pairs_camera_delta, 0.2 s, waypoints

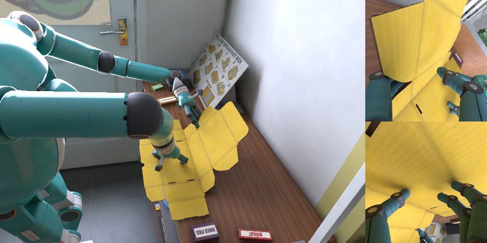R -39 144 1042, 11 41 91, -93 -28 24, 62, tips 0 -39 145, 12 53 145, -12 28 146. L 68 14 1105, 44 85 -27, -40 -8 -91, 41, tips 0 29 146, 12 -28 147, -12 -31 147. Base. Camera 1533, 8 -79 -61

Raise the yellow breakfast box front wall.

R: position x=+0 y=+5 z=+5 rotation rx=-0.2 ry=+0.2 rz=-0.2 grip=-14 thumb thumb_x=+0 thumb_y=+1 thumb_z=+1 index index_x=+0 index_y=-10 index_z=+1 middle middle_x=+0 middle_y=+0 middle_z=+0 | L: position x=-15 y=+2 z=-5 rotation rx=+2.0 ry=+8.6 rz=-1.1 grip=-14 thumb thumb_x=+0 thumb_y=+0 thumb_z=+0 index index_x=+0 index_y=+2 index_z=+0 middle middle_x=+0 middle_y=+10 middle_z=-2 | base forward=+0 left=+0 turn_left=+0.0
